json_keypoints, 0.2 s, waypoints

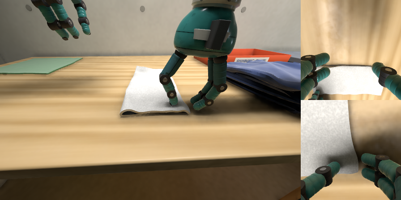R 387 -73 27, 0 9 -100, -3 -100 -9, 30, tips 0 -24 145, 12 23 147, -12 23 146. L 494 168 151, 6 -14 -99, 100 1 6, 60, tips 0 39 146, 12 -38 146, -12 -38 147. Base. Head 0 32. Camera 188 0 150, 85 0 -53, 0 -100 0
{"right": {"points": [386.9, -83.8, 146.4, 387.4, -48.2, 29.1, 385.9, -97.8, 24.6], "thumb": [0.0, -24.1, 145.5], "index": [11.5, 22.8, 146.6], "middle": [-11.5, 22.8, 146.4]}, "left": {"points": [487.3, 184.6, 269.6, 534.4, 168.2, 153.3, 454.5, 167.5, 148.6], "thumb": [0.0, 39.2, 145.8], "index": [11.5, -38.0, 146.4], "middle": [-11.5, -37.9, 146.7]}, "base": [0.0, 0.0, 0.000], "head": [0.001, 0.559]}

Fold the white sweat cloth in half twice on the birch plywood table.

{"right": {"points": [387.0, -81.9, 141.9, 387.4, -46.9, 24.4, 385.9, -96.8, 20.2], "thumb": [0.0, -23.7, 145.4], "index": [11.5, 22.8, 146.3], "middle": [-11.5, 22.3, 146.5]}, "left": {"points": [487.3, 184.8, 269.9, 534.5, 168.6, 153.7, 454.4, 167.5, 149.0], "thumb": [0.0, 39.5, 145.8], "index": [11.5, -38.4, 147.1], "middle": [-11.5, -38.3, 146.7]}, "base": [0.1, 0.2, 0.000]}
